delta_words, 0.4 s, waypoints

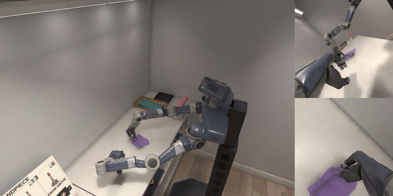R -92 1150 1269, 31 94 -14, -86 34 39, 0, tips 15 35 125, 24 48 125, 6 49 126, -10 43 56, -22 42 51. L -162 1088 977, 12 88 46, -42 46 -78, 31, tips 15 -24 125, 24 -69 125, 6 -69 125, -10 -40 66, -22 -39 59. Base. Camera 1179, 1 51 86, 100 -2 0

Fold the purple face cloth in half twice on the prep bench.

R left 3 tipleft 1t501514496i498495498m500496497r500500500l500500501 L right 0 close 1t500500500i500500500m500500500r500500499l500500499 B500500500
